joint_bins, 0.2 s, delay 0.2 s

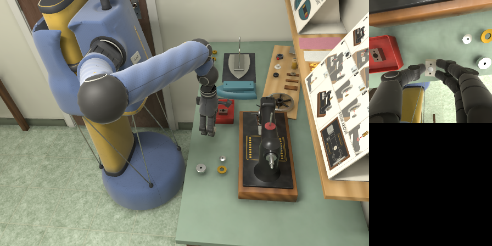R joints 135 54 -127 137 -73 17 -96, 529 -304 856, 0 0 -100, -12 -99 0, 21, tips 0 -22 176, 15 21 178, -15 21 178. Torso joints 481. Base. Camera 702 -1211 1801, -21 68 -70, 97 21 -9

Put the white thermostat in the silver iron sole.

133 128 132 127 124 135 134 9 128 127 128 128 128 129 128 129 128 128 128 128 128
